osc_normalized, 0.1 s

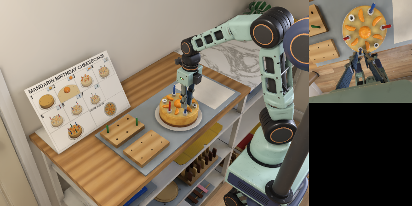R 415 -1 150, 0 0 -100, -1 -100 0, 23. Base. Camera -165 855 1016, 51 -57 -65, -74 -67 1

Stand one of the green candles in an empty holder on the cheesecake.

[0.028, 0.028, 0.080, 0.000, 0.000, 0.000, 0.67, 0.000, 0.000, 0.000]
